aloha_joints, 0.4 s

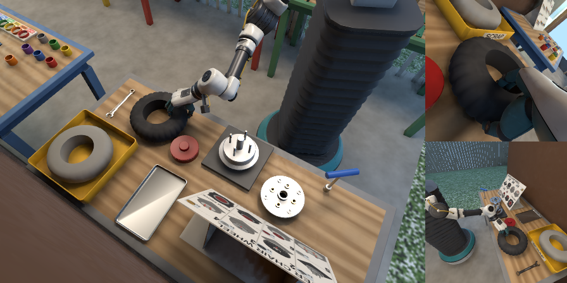R joints 6 36 62 -11 -64 88, 358 -654 44, 1 -15 -99, 7 -99 15, 47, tips 15 16 124, 23 78 125, 7 79 125, -9 41 57, -21 40 52. Torso joints 462. Base. Camera 961 -440 887, -51 -7 -86, -13 99 -1
[0.100, 0.628, 1.080, -0.188, -1.110, 1.540, 0.49, 0.015, 0.016, 0.124, 0.023, 0.078, 0.125, 0.007, 0.079, 0.125, -0.009, 0.041, 0.057, -0.021, 0.040, 0.052, 0.462, 0.000, 0.000, 0.000]

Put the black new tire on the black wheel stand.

[0.049, 0.664, 1.218, -0.225, -1.203, 1.563, 0.34, 0.019, 0.051, 0.114, 0.022, 0.059, 0.121, 0.006, 0.061, 0.120, -0.010, 0.042, 0.056, -0.021, 0.041, 0.051, 0.462, 0.000, 0.000, 0.000]
